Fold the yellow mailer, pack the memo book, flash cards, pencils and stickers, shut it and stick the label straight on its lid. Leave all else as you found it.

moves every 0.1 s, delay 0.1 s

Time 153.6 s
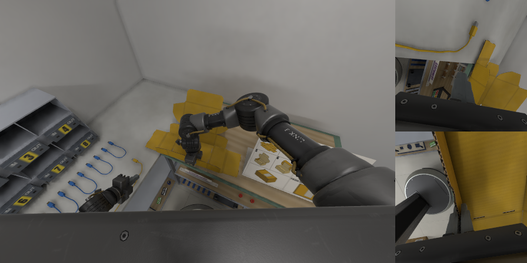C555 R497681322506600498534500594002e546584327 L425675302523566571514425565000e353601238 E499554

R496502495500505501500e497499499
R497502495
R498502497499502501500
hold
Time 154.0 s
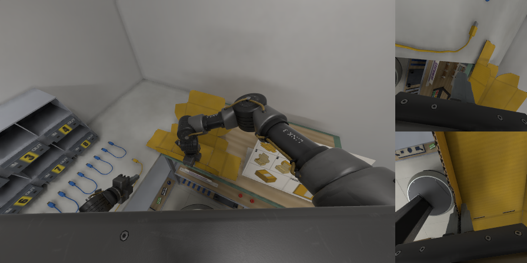C555 R495681321506600498538500592002e544584326 L424676302523566571514425565000e353601238 E499554

hold
L501499502499500500514
L503494514496502501511
L505489528492504502522
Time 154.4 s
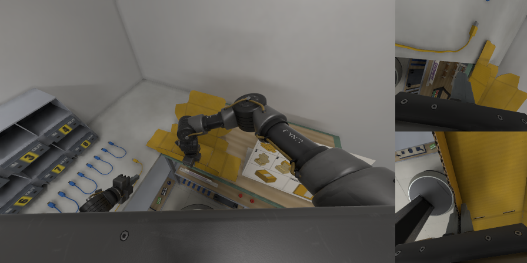C555 R495681321506600497539500592002e544584326 L425676302523567570515426566005e352600240 E499554

L505486536490505503500
L506485537489506503522
L505485537489506503500
L504485538489506504518
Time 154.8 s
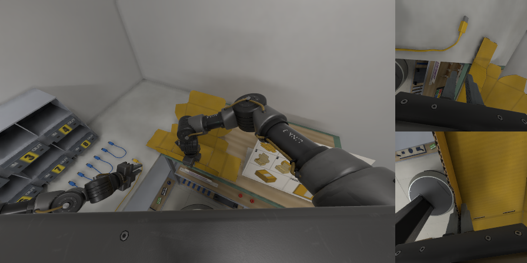C555 R495681320506600497539501592002e544584326 L427670315526576560522435573033e351593254 E499554

L503485538489505504500
L504485538488505504510
L504485537488505504500
L504484538488505504511
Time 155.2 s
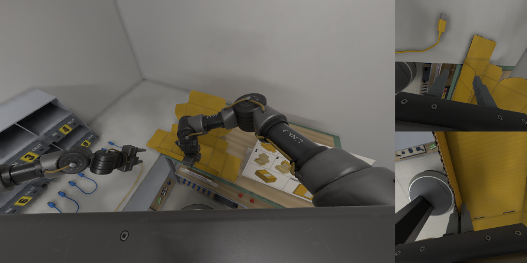C555 R495681321506600497539500592002e544584326 L429665329525585547530447579054e355588273 E499554

L503484538488505504500e521485550
L503485537488505504509
L507494533489503504500
L513503531489501504509
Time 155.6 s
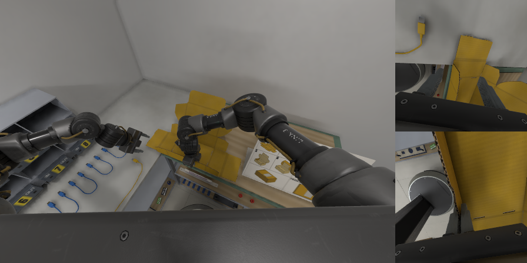C555 R495681321506600497539500592002e544584326 L430659344524592532538461584075e364584291 E499554

L516509530489500504500
L517509531489500505509
L517510531489499505500
L518510531489499505508
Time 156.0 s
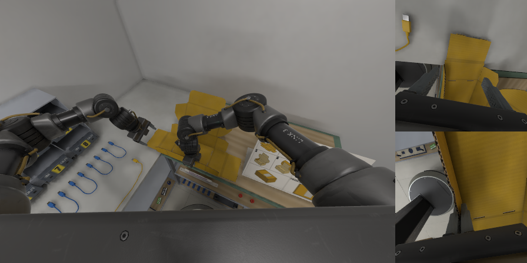C555 R495681321506600497539500592002e545584326 L436662356519597517540476589093e380584307 E499554

L518509530490499505500e552488538
L519508531490500505509
L518508532490499505500
L517511529490499504500e572490529
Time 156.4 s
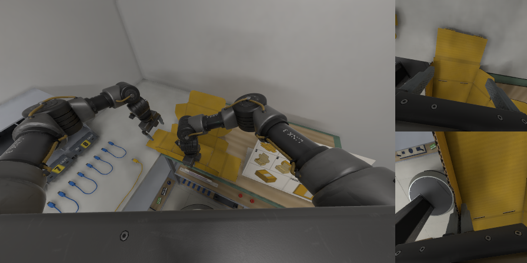C555 R495681321506600497539500592002e544584327 L443666368513599503540492591110e403580321 E499554

L513515523494499503500
L508520518
L504524513
L502527511
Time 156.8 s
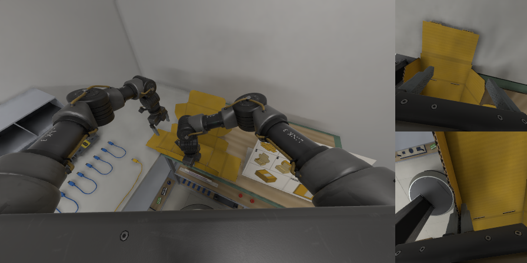C555 R495681320505600497539501592002e544584326 L448672376510599495539500592110e424580326 E499554

L502526511e560518497
L504521514e551516495
L507513511
L510507501e504502499
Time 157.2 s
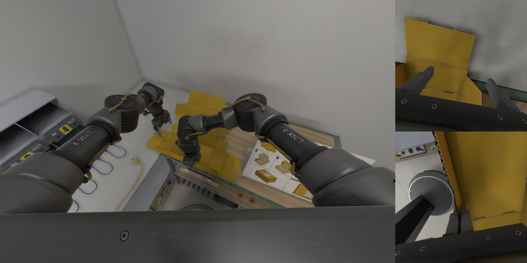C555 R495681320505600497539501592002e544584326 L449680380510599496539500592110e440586325 E499554

L514504494
L517501492
L518501492
L518501493
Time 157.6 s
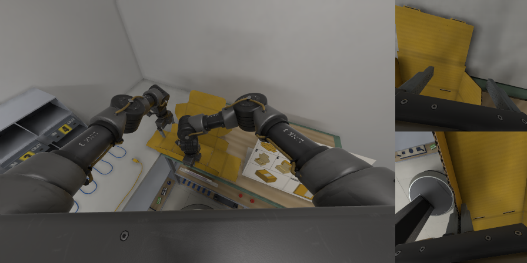C554 R495681321505600497539501592002e545584327 L455682379509599496539500592110e441585326 E499554

L515501495
L508500497
hold
hold
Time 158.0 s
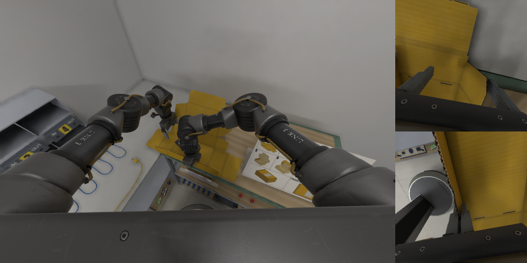C555 R495681321505600497539501592002e545584327 L459682377509599496539500592110e440585326 E499554

L500500500
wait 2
L500500499
hold
L500500499
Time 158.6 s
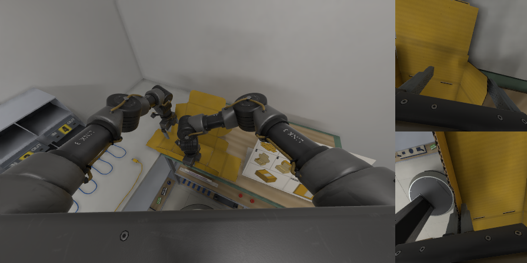C555 R495681321505600497539501592002e545584327 L459682377509599496539500592110e439584326 E499554

hold
hold
hold
L499500499
L497501497
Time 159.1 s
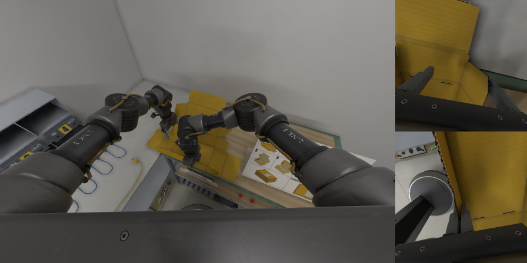C555 R495681321505600497539501592002e545584327 L460682376509599496539500592110e439584326 E499554

L496501496
L496501495
L496501495
L497501494
